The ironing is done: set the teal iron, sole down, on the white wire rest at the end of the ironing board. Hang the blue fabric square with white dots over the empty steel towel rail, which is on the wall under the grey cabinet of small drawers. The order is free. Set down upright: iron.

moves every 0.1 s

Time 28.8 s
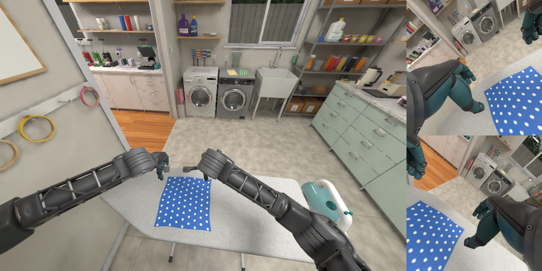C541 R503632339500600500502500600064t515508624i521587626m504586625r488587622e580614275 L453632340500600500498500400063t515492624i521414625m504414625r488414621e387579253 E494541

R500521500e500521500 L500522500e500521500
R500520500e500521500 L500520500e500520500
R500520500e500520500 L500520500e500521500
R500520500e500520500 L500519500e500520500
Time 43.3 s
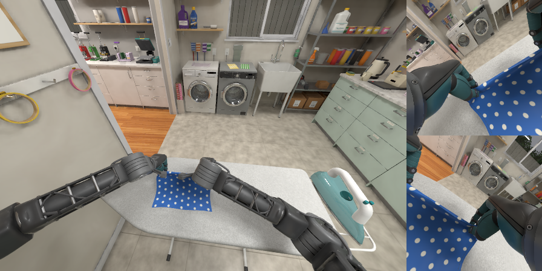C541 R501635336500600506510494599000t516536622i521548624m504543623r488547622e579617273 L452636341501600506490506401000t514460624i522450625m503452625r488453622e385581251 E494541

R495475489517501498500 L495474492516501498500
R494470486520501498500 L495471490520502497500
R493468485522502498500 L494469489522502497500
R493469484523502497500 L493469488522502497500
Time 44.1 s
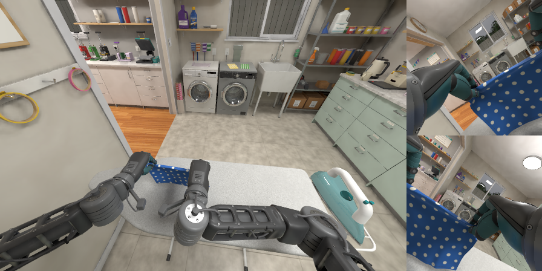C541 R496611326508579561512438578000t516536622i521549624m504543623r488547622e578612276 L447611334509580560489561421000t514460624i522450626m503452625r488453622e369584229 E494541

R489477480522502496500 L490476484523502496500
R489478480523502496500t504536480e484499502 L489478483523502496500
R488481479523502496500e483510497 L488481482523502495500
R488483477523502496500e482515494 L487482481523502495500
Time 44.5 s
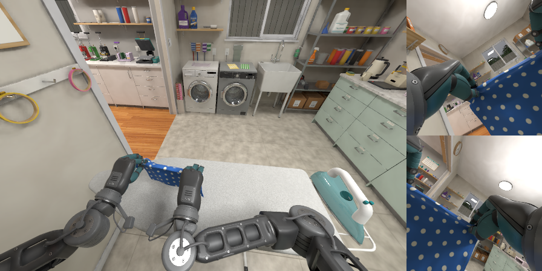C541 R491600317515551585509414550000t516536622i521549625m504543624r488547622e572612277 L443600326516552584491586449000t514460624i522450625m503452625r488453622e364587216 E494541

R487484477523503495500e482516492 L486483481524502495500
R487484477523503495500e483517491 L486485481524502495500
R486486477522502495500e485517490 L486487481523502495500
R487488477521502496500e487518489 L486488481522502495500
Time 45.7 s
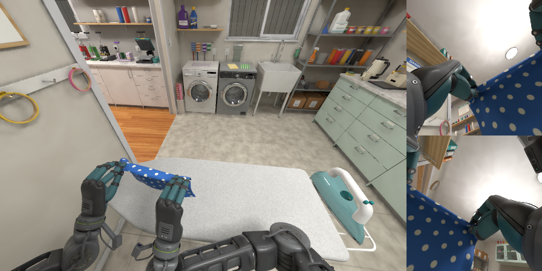C541 R482589302522500597501400500000t516537622i521550625m504544624r488547622e561625269 L434588313523500597500600500000t514460624i522450625m503452626r488453622e362589206 E494541

hold
hold
hold
hold
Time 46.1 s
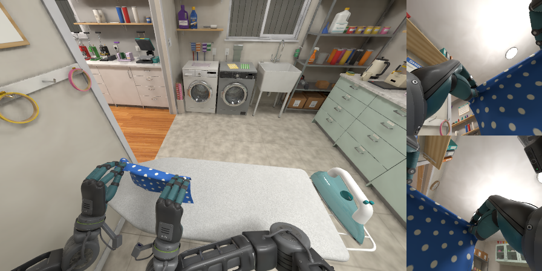C541 R482589302522500597501400500000t516537622i521550625m504544624r488547622e561625269 L434588313523500597500600500000t514460624i522450625m503452626r488453622e362589206 E494541

hold
hold
hold
hold
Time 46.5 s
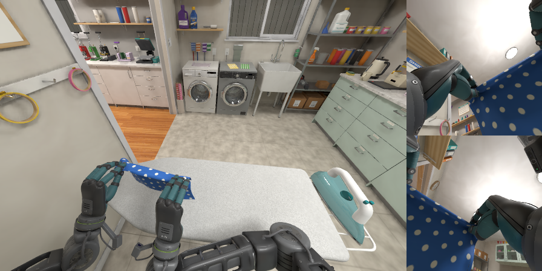C541 R482589302522500597501400500000t516537622i521550625m504544624r488547622e561625269 L434588313523500597500600500000t514460624i522450625m503452626r488453622e362589206 E494541

B500500501
B500500505
B500501511
B500502518
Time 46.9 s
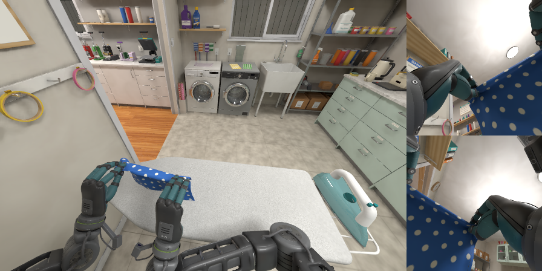C541 R482589302522500597501400500000t516537622i521550625m504544624r488547622e561625269 L434588313523500597500600500000t514460624i522450625m503452626r488453622e362589205 E494541

B501504524
B501504531
B501505537
B502506544
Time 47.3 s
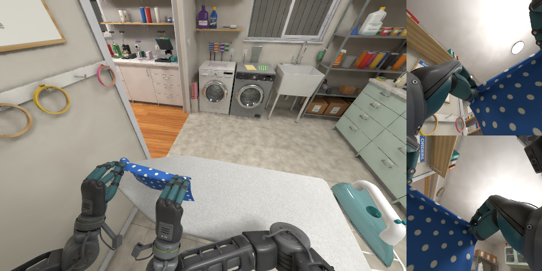C541 R482589302522500597501400500000t516537622i521550625m504544624r488547622e562625268 L434588313523500597500600500000t514460624i522450625m503452626r488453622e363589208 E494541

B503507549
B503508555
B503509560
B504510565
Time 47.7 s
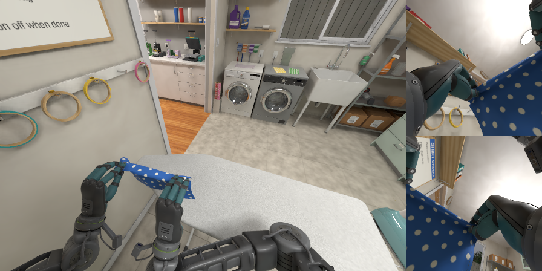C541 R482589302522500597501400500000t516537622i521550625m504544624r488547622e563625268 L434588313523500597500600500000t514460624i522450626m503452626r488453622e363589209 E494541

B505510569
B507511573
B508511577
B508512580
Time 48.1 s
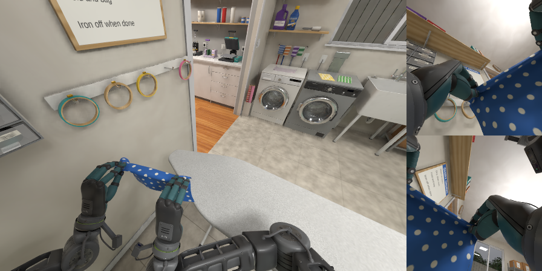C541 R482588302522500597501400500000t516537622i521550625m504544624r488547622e564625267 L434588313523500597500600500000t514460624i522450626m503452625r488453622e363589209 E494541

B509512582
B511512584
B512511586
B513511588
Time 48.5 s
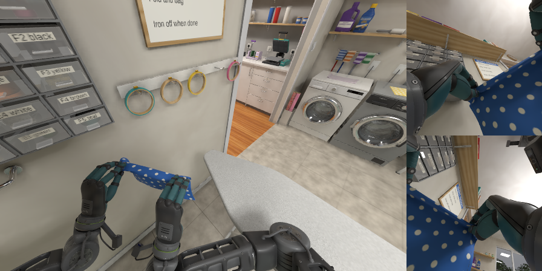C541 R482588302522500597501400500000t516537622i521550625m504544624r488547622e561625269 L434588313523500597500600500000t514460624i522450625m503452625r488453622e362589205 E494541

B514510589
B515510588
B515509587
B515507587
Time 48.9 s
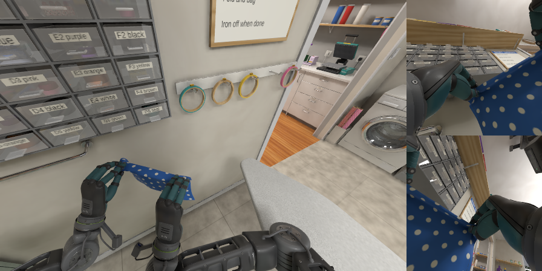C541 R482588302523500597501400500000t517537622i521550625m504544624r488547622e564625266 L434588313523500597500600500000t514460624i522450626m503452625r488453622e363589209 E494541

B515506586
B515505583
B514504580
B514503578
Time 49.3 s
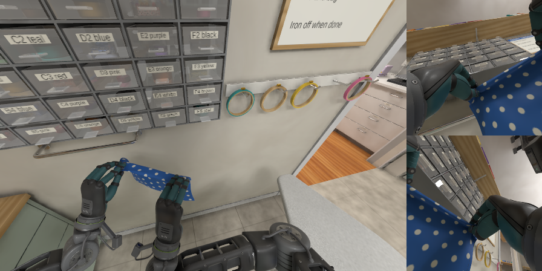C541 R482588302522500597501400500000t517537622i521550625m504544624r488547622e561625269 L434588313523500597500600500000t514460624i522450626m503452625r488453622e362589205 E494541

Ri498476487 B513501575
B512500571
B511501566
Ri498476487 B510500561
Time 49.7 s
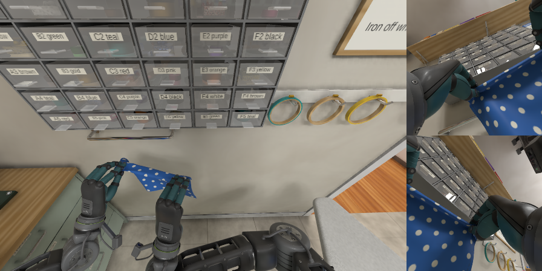C541 R482589302522500597501400500000t516537622i521550625m504544624r488547622e563625267 L434588313523500597500600500000t514460624i522450626m503452625r488453622e362589208 E494541

B509499556
B508499551
B507499545
B505499539
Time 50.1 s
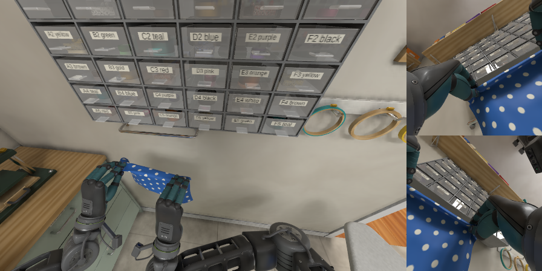C541 R482589302522500597501400500000t517537622i521550625m504544624r488547622e562625268 L434588313523500597500600500000t514460624i522450626m503452625r488453622e362589207 E494541

B504499533
B504499527
B503499520
B502499513
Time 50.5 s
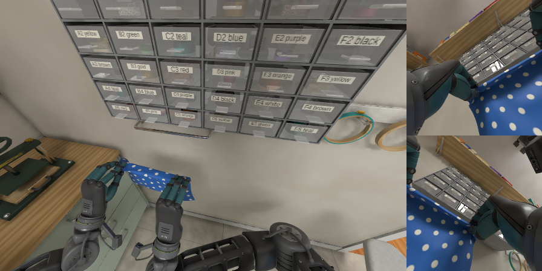C541 R482588302522500597501400500000t517537622i521550625m504544624r488547622e561625269 L434588313523500597500600500000t514460624i522450626m503452625r488453622e362589206 E494541

B501500506
hold
hold
hold
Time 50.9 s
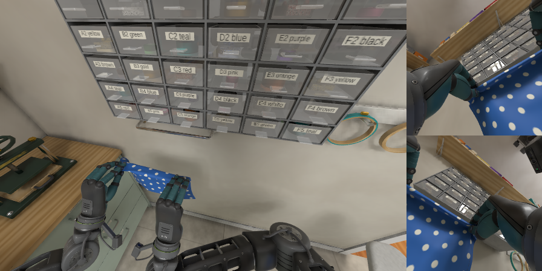C541 R482589302522500597501400500000t517537622i521550625m504544624r488547622e561625269 L434588313523500597500600500000t514460624i522450626m503452625r488453622e362589206 E494541

hold
R500500500
hold
L500500500
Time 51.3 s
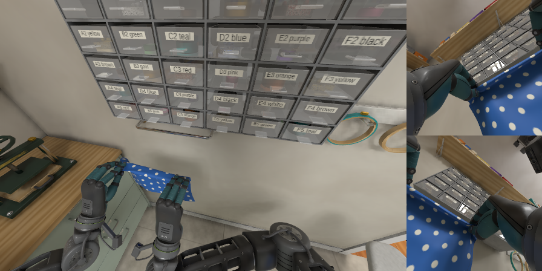C541 R482589302522500597501400500000t517537622i521550625m504544624r488547622e561625269 L434588313523500597500600500000t514460624i522450626m503452625r488453622e362589206 E494541

hold
hold
hold
hold
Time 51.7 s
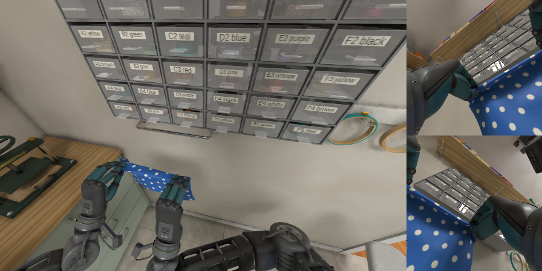C541 R482589302522500597501400500000t517538622i521550625m504544624r488547622e561625269 L434588313523500597500600500000t514460624i522450626m503452625r488453622e362589206 E494541

hold
hold
hold
hold
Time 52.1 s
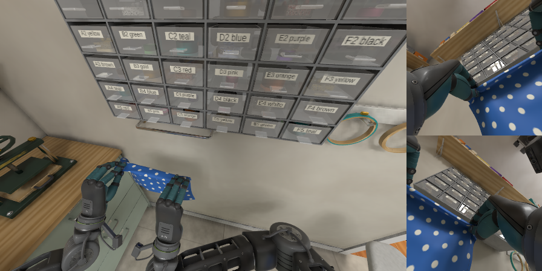C541 R482589302522500597501400500000t517538622i521550625m504544624r488547622e561625269 L434588313523500597500600500000t514460624i522450626m503452625r488453622e362589206 E494541

hold
hold
hold
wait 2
R501496512501500500500e503506496 L501496512501500500500
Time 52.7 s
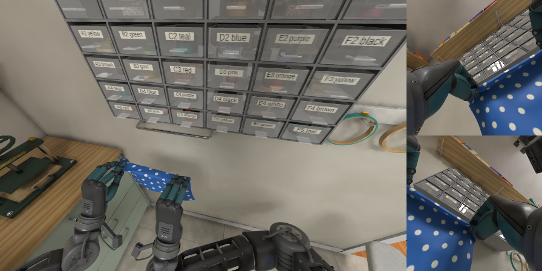C541 R482589302522500597501400500000t517538622i521550625m504544624r488547622e561625269 L434588313523500597500600500000t514460624i522450626m503452625r488453622e362589206 E494541

R502491525503500499500e506504497 L502492525503500499500
R504488539504500499500e509495504 L504487539505500499500
R505484548505500498500e510485511 L504484546505499499500
R505483552506500498500e509482513 L504483550505499499500
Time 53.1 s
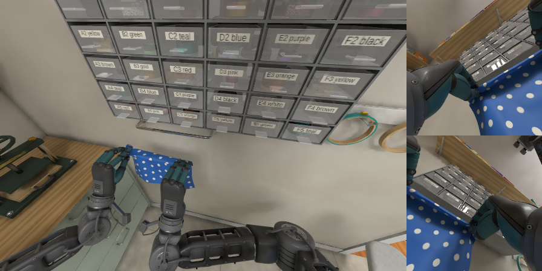C541 R483584316523495597499400495000t517538622i521550625m504544624r488547622e563623270 L436584328523494597501600505000t514460624i522450626m503452625r488453622e366594217 E494541

R505483551506499498500e507480514 L504484549505499499500
R505487548505499499500e506478514 L505486546505500499500
R506489544503499499500e504480512 L505489542503500499500
R506494537t504535481 L506494535
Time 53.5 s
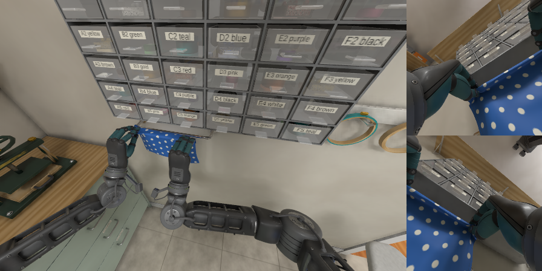C541 R485577336522488597498401488000t517538622i521550625m504544624r488547622e565615276 L437577347522488597503599512000t514460624i522450625m503452626r488453622e374598232 E494541

R506498531 L506499530
R506500529 L506500527
R506500529499500500500 L507500527
R506500528t504535480 L507500528499499500500
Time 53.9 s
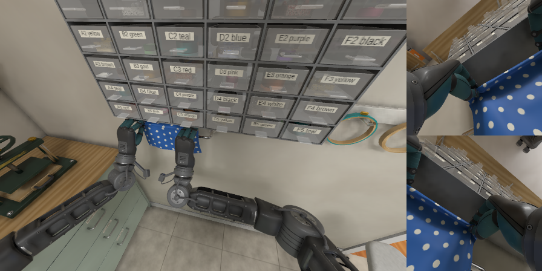C541 R488577349522488597498401488000t517538622i521550625m504544624r488547622e565612277 L440577359522488597503599512000t514460624i522450625m503452626r488453622e381599242 E494541

R506500527499500500500 L506500527
R506501526498500500500e499492504 L506501525498500501500
R505503522496500501500 L505503522496500501500
R503505513491499502500 L502506514490500502500
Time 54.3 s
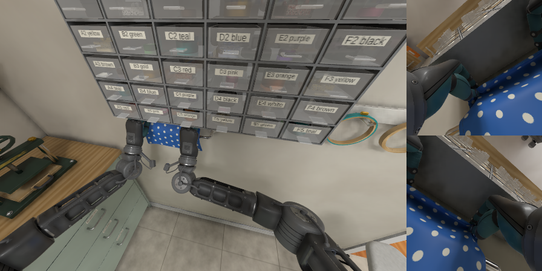C541 R490577360522491597498400491000t517538622i521550625m504544624r488547622e564610278 L442577370522491597502600509000t514460624i522450625m503452626r488453622e388599249 E494541

R501509505486499503500 L501509505486500503500e492493495
R500509500486500503500 L499510499486500504500e488491492
R499507499488500502500 L500508499488500503500
R500504500493500501500
